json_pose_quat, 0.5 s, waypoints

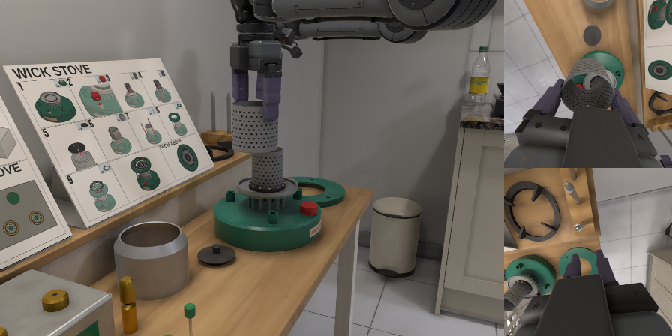R 469 -291 259, 14 1 -99, 7 -100 0, 32. L 264 123 282, 0 0 -100, 90 -44 0, 87. Base. Camera -135 834 400, 48 -83 -27, -87 -50 0
{"right": {"position": [0.469, -0.291, 0.259], "rotation": [0.003, -0.997, -0.034, -0.069], "gripper": 0.032}, "left": {"position": [0.264, 0.123, 0.282], "rotation": [0.001, -0.848, -0.530, -0.001], "gripper": 0.087}, "base": [0.000, 0.000, 0.000]}

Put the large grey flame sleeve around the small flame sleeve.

{"left": {"position": [0.287, 0.036, 0.271], "rotation": [0.000, -0.849, -0.529, 0.000], "gripper": 0.078}}
